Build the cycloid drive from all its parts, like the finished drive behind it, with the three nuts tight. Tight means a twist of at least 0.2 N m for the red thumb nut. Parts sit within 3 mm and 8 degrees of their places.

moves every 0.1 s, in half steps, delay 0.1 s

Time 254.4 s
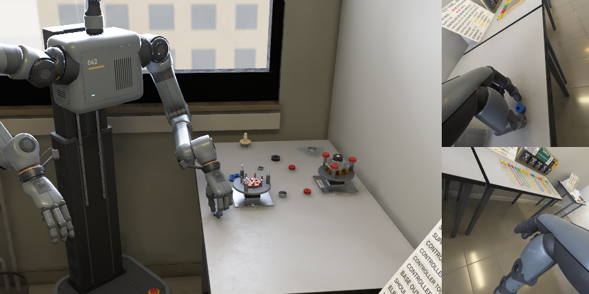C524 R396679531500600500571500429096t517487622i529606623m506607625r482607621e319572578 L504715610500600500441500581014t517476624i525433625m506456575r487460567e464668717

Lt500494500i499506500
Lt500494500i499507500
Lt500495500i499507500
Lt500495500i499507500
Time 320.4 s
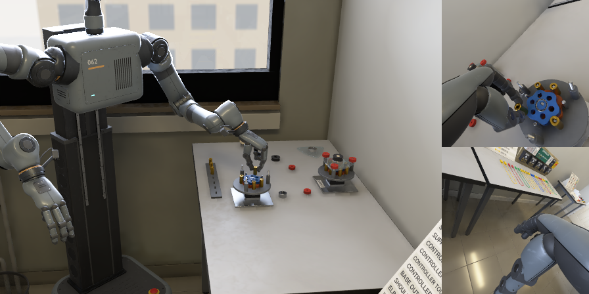C524 R396679531500600500571500429096t517487622i529606623m506607625r482607621e319572578 L539692650503600495402504522002t517467623i524442625m506456569r487459562e467662735

hold
L500502500
hold
hold
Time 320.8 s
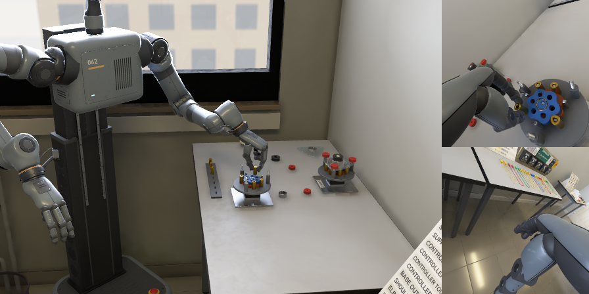C524 R396680531500600500571500429096t517487622i529606623m506607625r482607621e319572578 L539693651503600495402504522002t517467623i524442625m506456569r487459562e467662735

hold
L499504498
L499506498
L500510500
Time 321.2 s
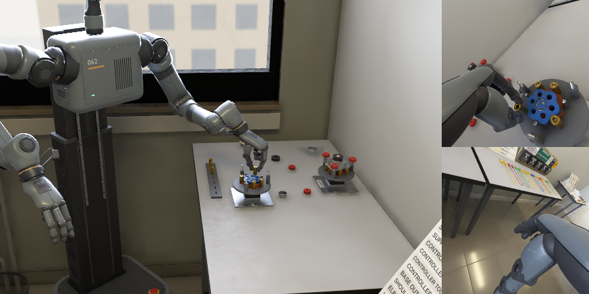C524 R396679531500600500571500429096t517487622i529606623m506607625r482607621e319572578 L539693650503600495402504522002t517467623i524442625m506456569r487459562e467662735

L500512500
L499512498
L499512498
L500510500
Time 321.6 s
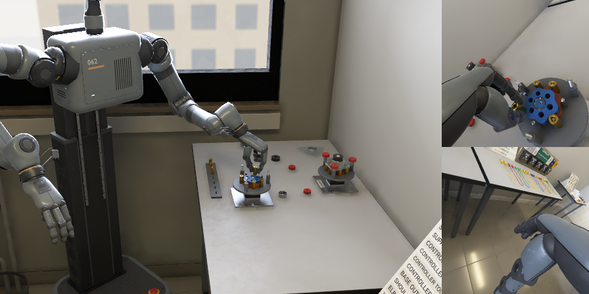C524 R396679531500600500571500429096t517487622i529606623m506607625r482607621e319572578 L538694650503600495402504522001t517467623i524442625m506456569r487459562e466662735

hold
L500504500
hold
hold
L500500500
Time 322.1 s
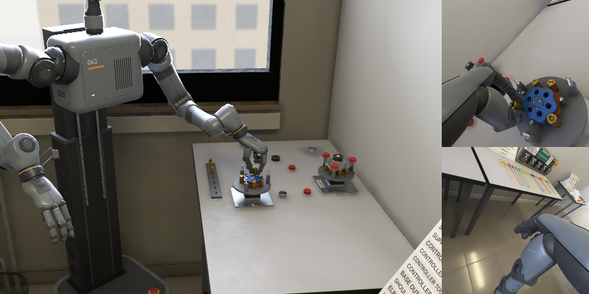C524 R396679531500600500571500429096t517487622i529606623m506607625r482607621e319572578 L538696650503600495402504522001t517467623i524442625m506456569r487459562e466662735

Lt500497499i500503499
L499500498t500499500i500501500
Lt500501500i500499500
Li500499500
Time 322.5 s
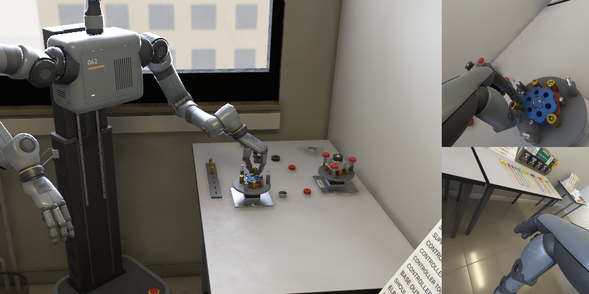C524 R396679531500600500571500429096t517487622i529606623m506607625r482607621e319572578 L538695650503600495402504522002t516468623i525442625m506456569r487459562e466662734

Lt500502500i500498500
Lt500503500i500498500
Li500498500
Li500497500m500500502r500500502
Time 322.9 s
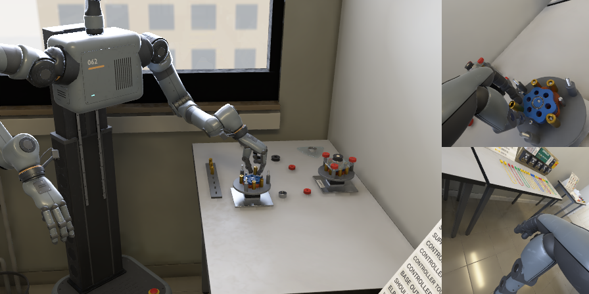C524 R396679531500600500571500429096t517487622i529606623m506607625r482607621e319572578 L538696650503600495402504522006t516470623i525439625m506456569r487459562e466662734

Lm500500504r500501503
Li500498500m500500505r500501504
hold
L500492500501500502500m500500502r500500502
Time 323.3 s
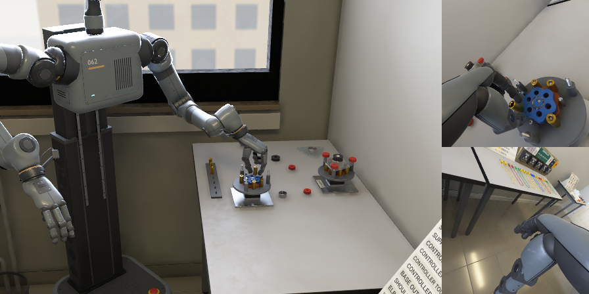C524 R396679531500600500571500429096t517487622i529606623m506607625r482607621e319572578 L538696650503600495402504522008t516471623i525436625m506456573r487460565e466662734

L500484500505500504500
L502482499506500505500
L503484500505500504500
L503490500504500502500
